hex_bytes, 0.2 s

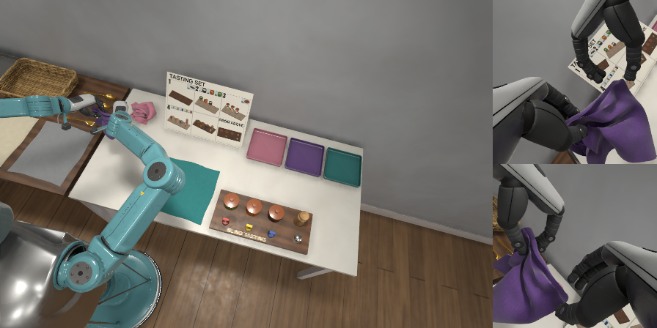R -412 936 664, -19 95 23, -11 -26 96, 34, tips 15 23 125, 21 71 125, 4 71 125. L -510 940 684, 16 97 17, -58 23 -78, 0, tips 17 -43 122, 21 -58 125, 4 -56 124. Base. Camera 2051, 9 89 46, 100 -10 0

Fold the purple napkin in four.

76E78574173D7D17F497E7FF7EF80080081380080081880080C7D877B800800800FFF800800800800800800800800800800800800
